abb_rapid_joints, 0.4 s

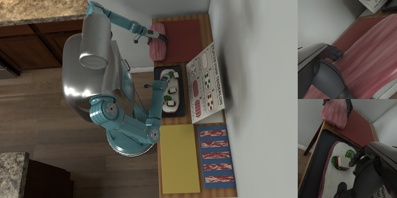R joints 36 17 -75 102 28 -58 15, 332 63 915, 0 0 -100, 47 88 0, 27, tips 16 18 107, 16 76 108, 7 44 74. L joints -31 58 -8 96 -5 -1 57, 332 430 862, 27 -6 -96, -95 16 -28, 96, tips 16 21 118, 22 -111 121, 2 -106 122. Torso joints 452. Base. Camera 288 -636 2367, -4 39 -92, 99 -11 -9
T_ROB_R: MoveAbsJ [36.3,17.1,-74.6,102.0,28.2,-58.3,15.1], vmax, fine, tool0;
T_ROB_R: g_MoveTo 26.7;
T_ROB_R: Set_thumb [16.4,17.9,106.8];
T_ROB_R: Set_index [16.3,75.6,107.9];
T_ROB_R: Set_middle [6.6,43.6,73.9];
T_ROB_L: MoveAbsJ [-30.8,57.9,-8.1,96.0,-5.0,-1.3,57.5], vmax, fine, tool0;
T_ROB_L: g_MoveTo 96.0;
T_ROB_L: Set_thumb [16.3,20.8,117.7];
T_ROB_L: Set_index [21.9,-111.2,120.7];
T_ROB_L: Set_middle [2.2,-106.4,121.7];
Set_torso [451.5];
Set_base [0.0,0.0,0.0];

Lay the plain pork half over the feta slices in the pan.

T_ROB_R: MoveAbsJ [27.9,19.1,-70.9,109.4,11.9,-66.4,32.1], vmax, fine, tool0;
T_ROB_R: g_MoveTo 26.9;
T_ROB_R: Set_thumb [15.5,18.0,106.9];
T_ROB_R: Set_index [16.2,75.6,107.9];
T_ROB_R: Set_middle [6.6,43.2,73.5];
T_ROB_L: MoveAbsJ [-31.2,58.1,-7.7,96.6,-4.9,-1.7,57.5], vmax, fine, tool0;
T_ROB_L: Set_thumb [14.0,16.2,119.2];
T_ROB_L: Set_index [22.1,-107.9,122.0];
T_ROB_L: Set_middle [2.6,-93.7,122.3];
Set_base [-0.1,-0.2,0.0];
